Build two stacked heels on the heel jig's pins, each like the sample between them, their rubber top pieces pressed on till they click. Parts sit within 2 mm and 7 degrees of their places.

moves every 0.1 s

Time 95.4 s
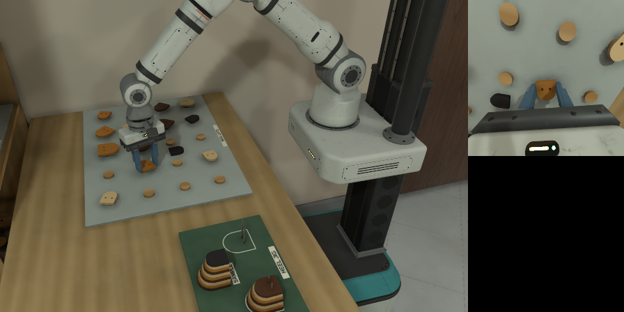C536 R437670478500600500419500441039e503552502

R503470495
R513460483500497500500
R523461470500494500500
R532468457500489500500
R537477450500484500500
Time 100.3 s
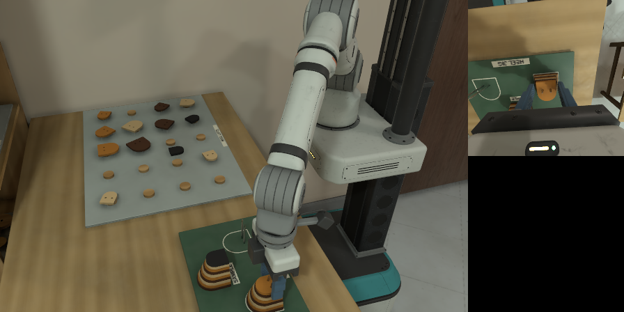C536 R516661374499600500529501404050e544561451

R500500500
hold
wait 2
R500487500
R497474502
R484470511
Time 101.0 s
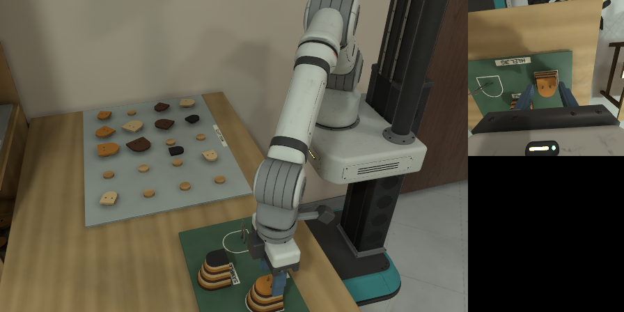C536 R515656374499600500529501404051e545559452

R468477523500502500500
R455487532500509500500
R450495537500517500500
R447499538500526500500
R447501538500534500500
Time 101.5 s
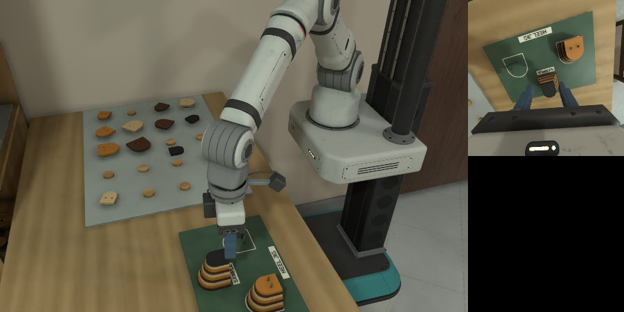C536 R492650390500600500506500400051e535553463

R447501538500538500500
R447501539500539500500
R447501539500539500500
R447501538501539500500
R447501538501539500500
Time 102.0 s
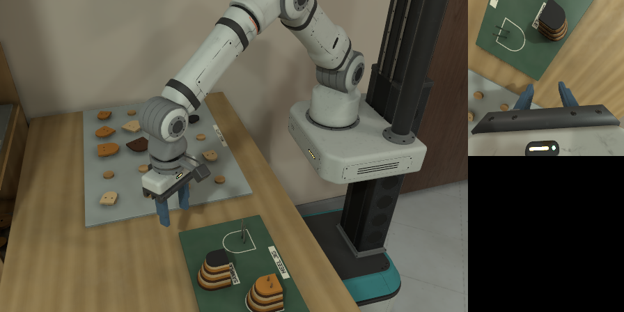C536 R464650411500600500438500421051e521554472

R447502538500539501500
R448503539500539501500
R448503538500539500500
R448507538500537500500
R449512537500533500500
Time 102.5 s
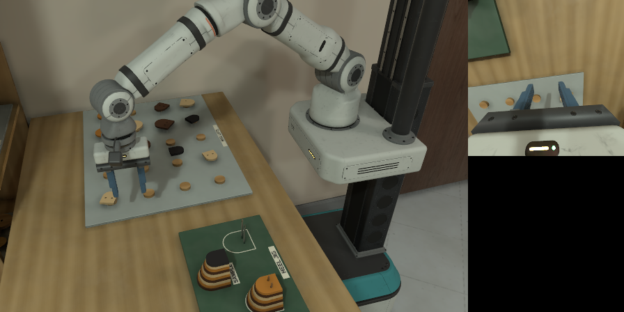C536 R435652431500600500402500482051e506561481

R456518533500524501500
R464522526500515501500
R477523517500507501500
R488521508
R496513503
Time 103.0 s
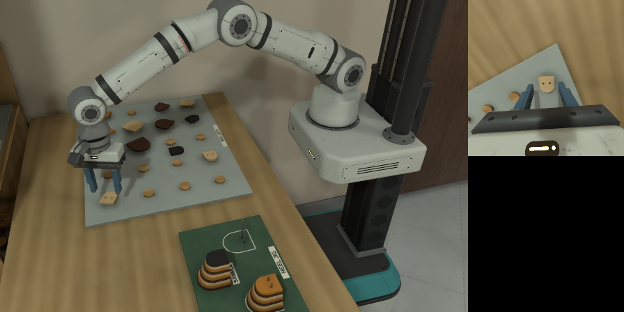C536 R419663443500600500400500508051e495573485

R500505501500500500500
hold
hold
R500499499
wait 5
R501499500
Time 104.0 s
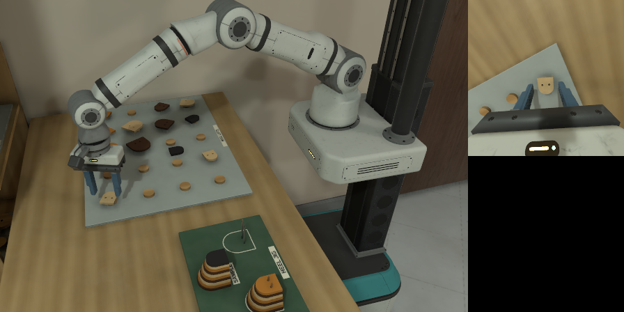C536 R419665443500600500400500508051e494573485

hold
hold
hold
R501507500
R501513500
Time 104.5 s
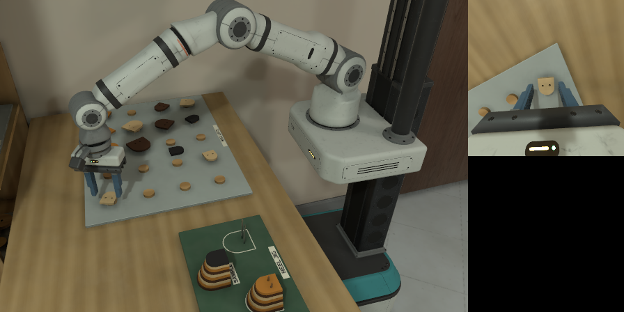C536 R419666443500600500400500508051e494573485

R501514500
R500510500
R500506501
R500502500
hold
R501499500500500500475
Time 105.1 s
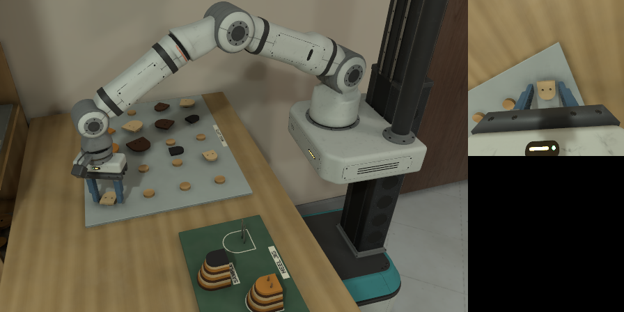C536 R419670443500600500400500508051e494575484

hold
hold
hold
hold
hold
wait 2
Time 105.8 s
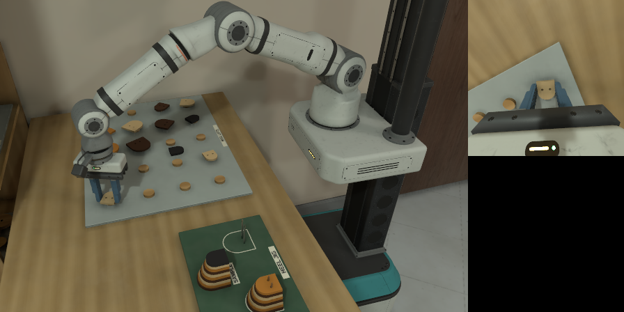C536 R419670443500600500400500508036e494575484

R501487499
R504473497500499500500
R515463489500496500500
R526463481501491500500
R538469472501483500500
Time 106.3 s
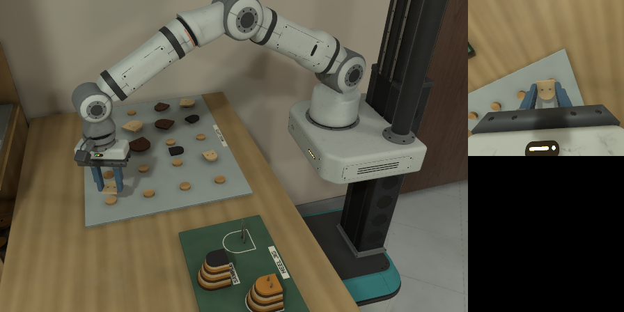C536 R425657439500600500400500501036e500567484

R546477467500475500500
R550485464500468500500
R551491463500465499500
R552495463500464499500
R552497463500464500500
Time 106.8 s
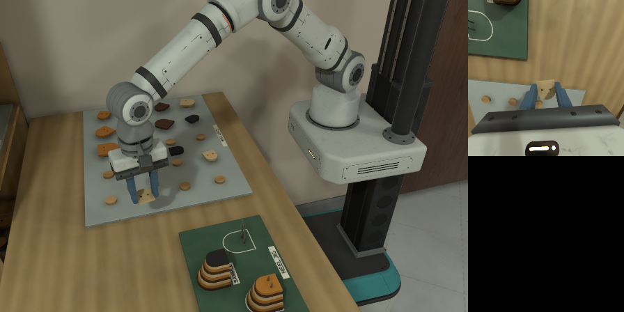C536 R451649420500600500416500446036e515555476

R552498463500464500500
R551500463500464499500
R551500463499464499500
R552499463499464500500
R552499463500464500500
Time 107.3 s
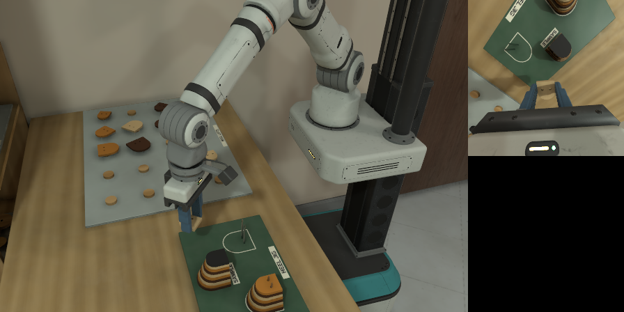C536 R479649400500600500468500405036e529552468

R552500463500464500500
R551501463500466499500
R551500464500470499500
R546500467500479500500
R540500471499487500500
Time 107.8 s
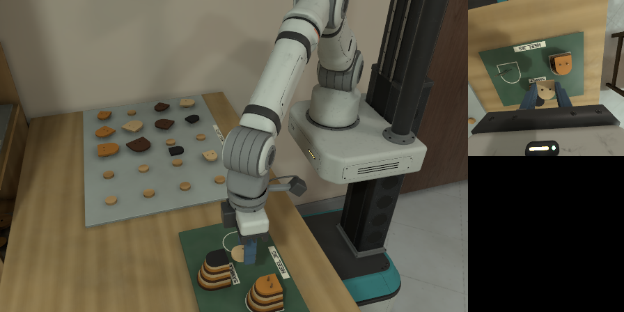C536 R506649381500600500524501403036e541554458

R531500478499494499500
R522500485500498499500
R511499492
hold
R500500500
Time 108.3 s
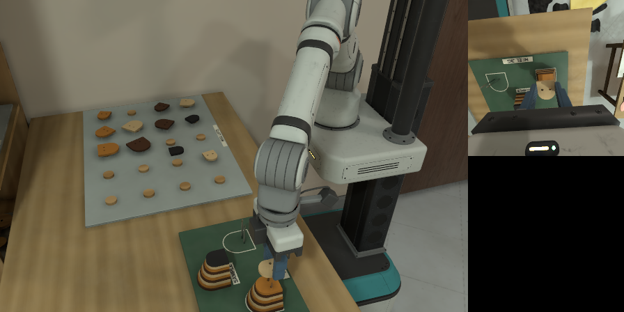C536 R516649374500600500530500405036e546556454

hold
hold
R500507500
R499514500501500500500
R499516499
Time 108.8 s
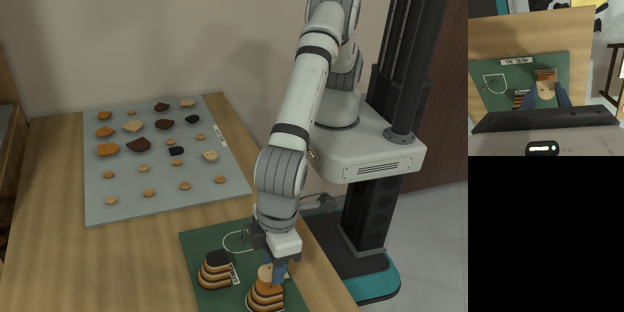C536 R516653374500600501530501404036e545558453

R500513499
R501511501
R501510501
R500509500
R500508500
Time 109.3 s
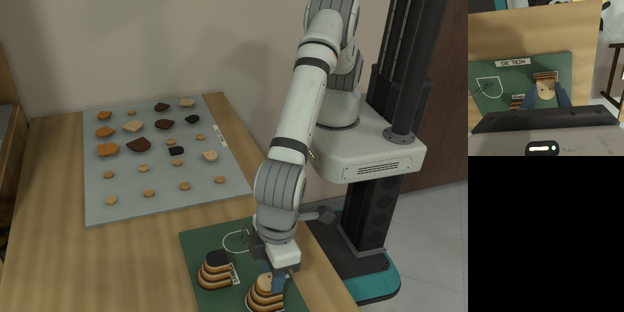C536 R516659374500600501530501404036e545560451

R500505500
hold
hold
R500501500500500500514
R500501500500500500512
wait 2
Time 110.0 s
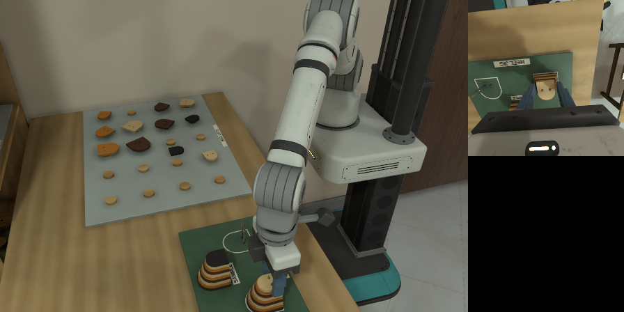C536 R516660374500600501530501404047e544561451

hold
hold
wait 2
R500486501
R498473504500500500509
R490470521
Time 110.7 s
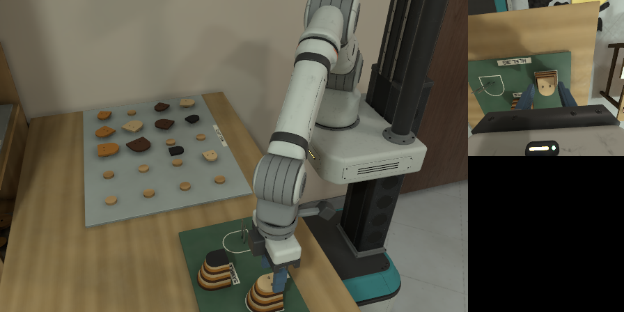C536 R516654374500600501530500404051e545558453

R481478540500501500500
R474488553500506500500
R471496559501512500500
R470501562501518500500
R470501562500523500500
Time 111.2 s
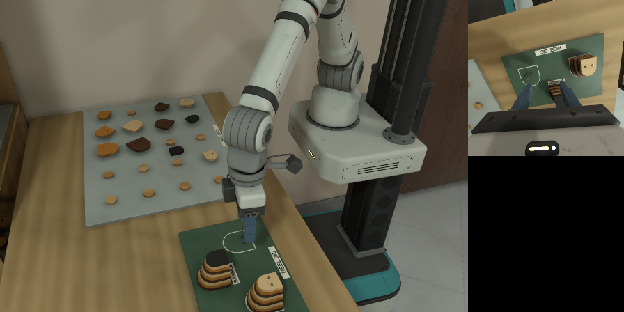C536 R502649401500600501514501401057e541543470

R471501562500526500500
R471501562501527500500
R470502562501527500500
R469501562501527501500
R470501562501527501500
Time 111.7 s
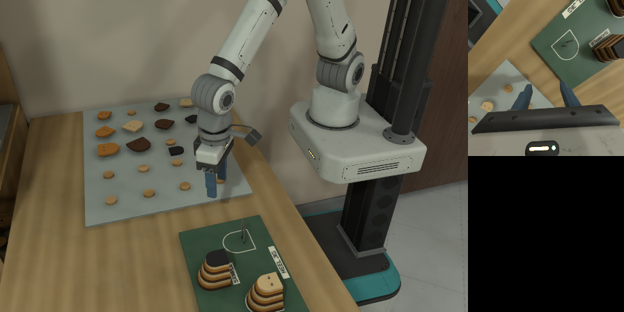C536 R486650435501600500465500406057e536535488

R470501562501527500500
R470502562500527500500
R470502562500527501500
R470502562501527501500
R470504562501526500500
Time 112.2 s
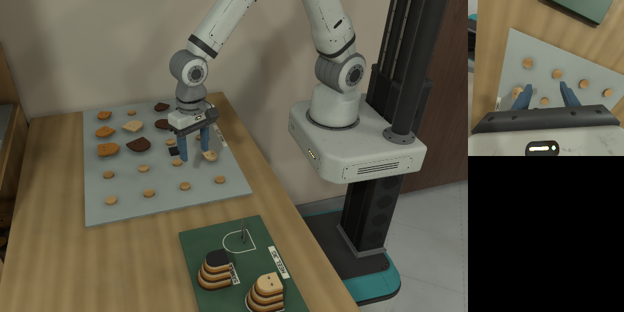C536 R471651468500600500424500435057e531531503

R469509562501525500500
R470514560501522500500
R474522553501516501500
R479527543501510501500
R487528527
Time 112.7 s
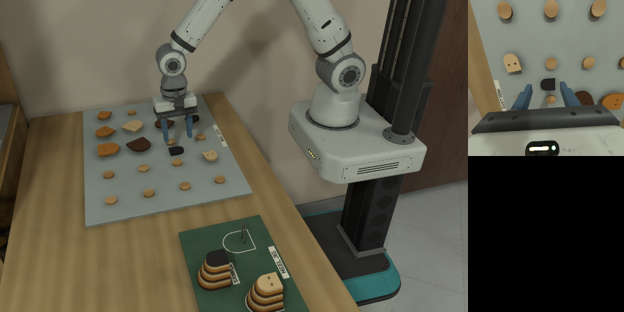C536 R457660497500600500406500465057e519535514

R493525512500501500500
R497515503
R499505501
hold
hold
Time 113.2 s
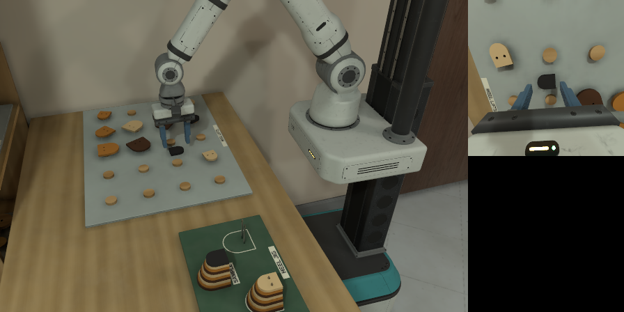C536 R455666500500600500406500466057e514539514

hold
R500507499
R500513499
R499514500
R500510500
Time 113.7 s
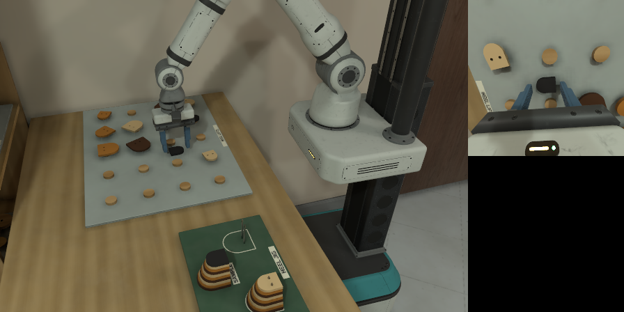C536 R455671500500600500406500466057e512541514

R500506500
R500502500
hold
R500499500500500501475
hold
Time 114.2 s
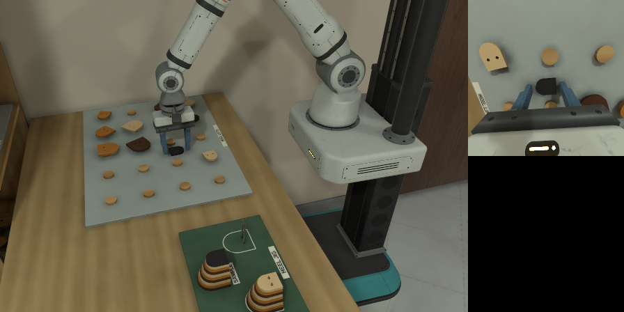C536 R455672500500600500406500466056e511541513

hold
hold
hold
hold
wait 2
R501485499
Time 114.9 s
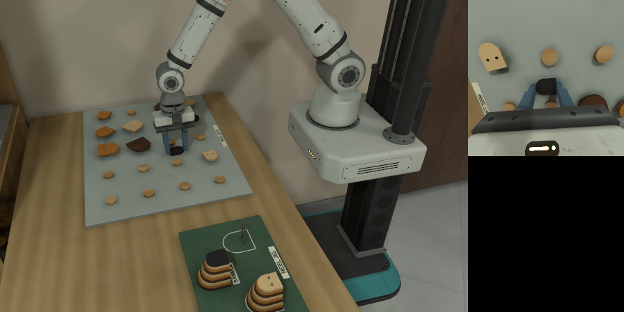C536 R455672500499600500406499466041e511541513

R503470495500499499500
R509461483500494500500
R514461468500488500500
R520467454500477500500
R525476447500467499500
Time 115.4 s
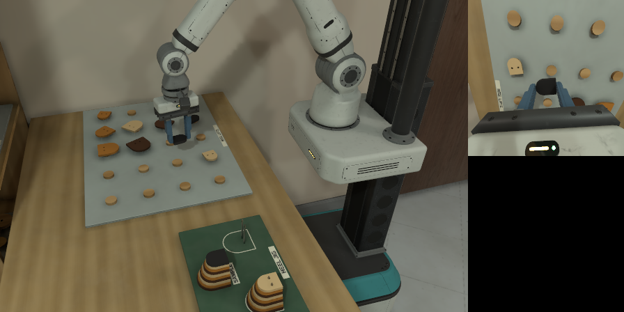C536 R461654487499600500414499448041e525533510

R526486446500461499500
R524491447500457500500
R524495447499455500500
R524498447499455500500
R524500448500456500500
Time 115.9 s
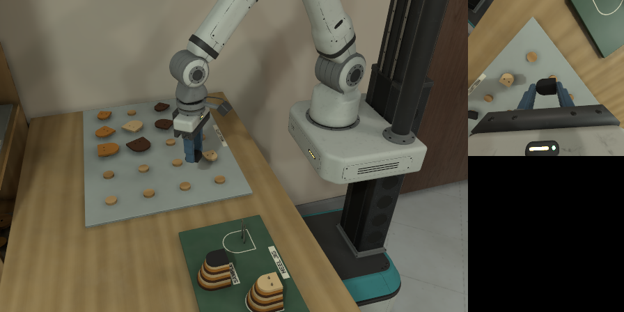C536 R474649459499600500476500403041e532532500

R525500448500456499500
R525500448500456499500
R524500448499456500500
R524501448499456500500
R525500448499456500500
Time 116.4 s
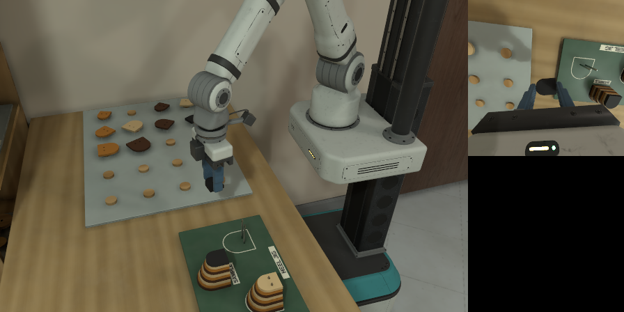C536 R487649431500600500555500417041e536535486

R525500448500456500500
R524500448500456500500
R524501448500456500500
R524500448499456499500
R526500445499458499500
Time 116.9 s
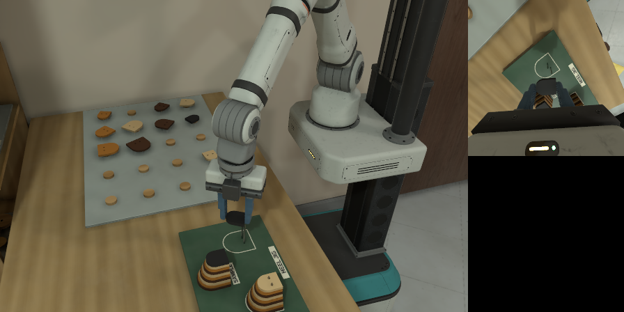C536 R500649403500600501599500484041e540543471

R527500443499462500500
R526501446499472500500
R523500452499482500500
R517500463500491500500
R512500473500497500500
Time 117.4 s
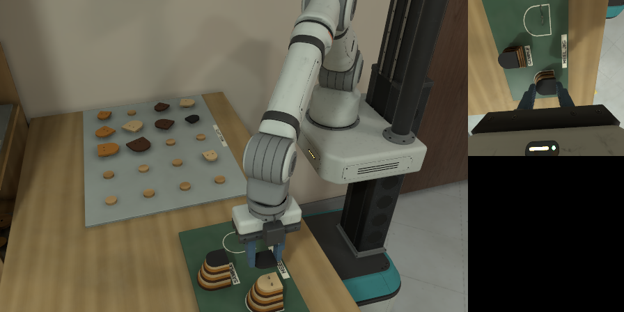C536 R513650377500600501596500529041e544555456

R506500486
R502500496499500500500
hold
R500499501
hold
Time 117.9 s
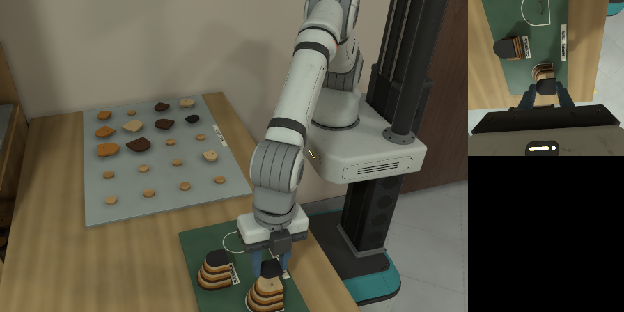C536 R514650373500600500595500530041e545557454

hold
R500506500
R499512500500500499500
R499514500
R500512500
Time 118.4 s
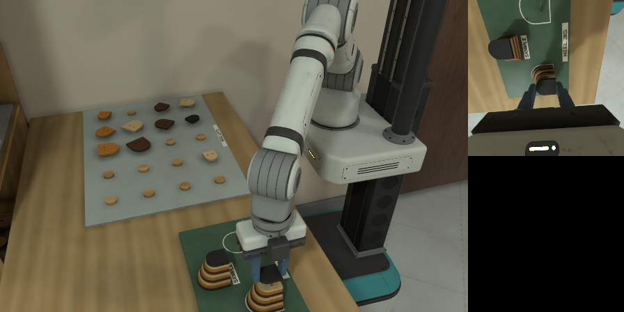C536 R514654373501600500595499530041e544559453

R501510500
R500508500
R500507500
R500506501
R500507501
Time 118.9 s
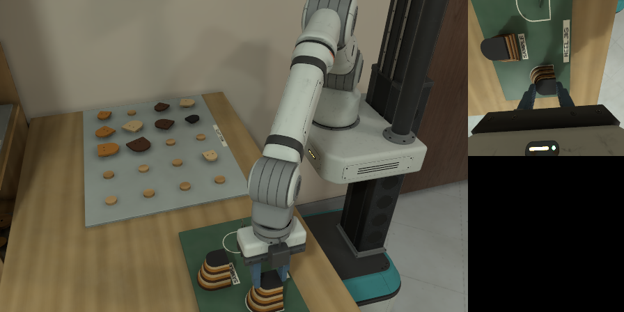C536 R514657373501600499595499530041e544560452

R499507501501500500500
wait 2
R499504501
R499501501
R499500501
R499498501
hold
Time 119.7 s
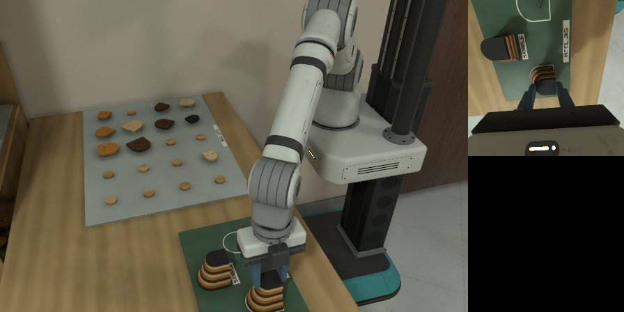C536 R514657373501600500595499530041e544561452

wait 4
R499499501
R499500501500500500514
R499500501500500500512
hold
hold
hold
